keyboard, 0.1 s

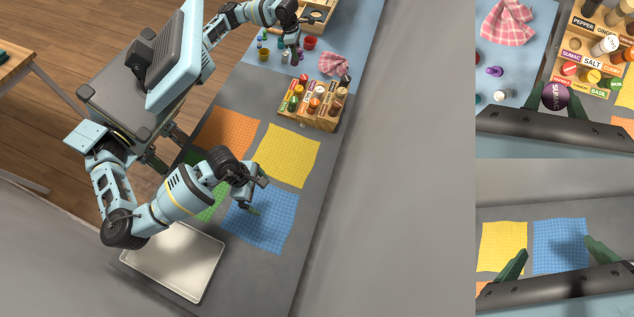R 41 703 224, 48 87 -13, -25 0 -97, 110. L 243 752 906, 35 93 -12, -33 0 -94, 41. Base. Camera 927, -4 89 45, 100 4 0

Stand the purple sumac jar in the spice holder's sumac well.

L> f1 s1 x10
